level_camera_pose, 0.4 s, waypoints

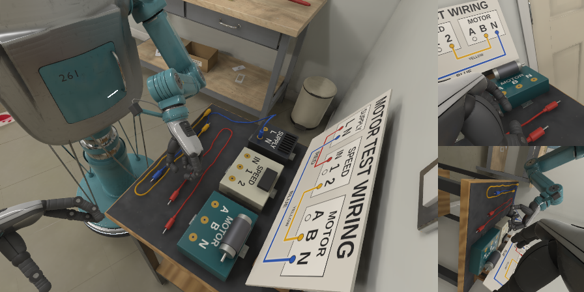R -214 433 125, 81 50 -31, 35 0 94, 96, tips 15 -12 123, 21 106 124, 4 106 125. L -58 515 323, -17 87 -45, -82 13 56, 10, tips 18 -29 106, 17 -65 108, 6 -44 74. Base. Camera 579, 5 77 64, 100 -7 0
R447608281581550469535500594096t500500500i500500500m500500500 L486629331483587455418513556010t500500500i500500500m500500500 B500500500

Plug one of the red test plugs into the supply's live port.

L481638324474581448411500545011t500501500
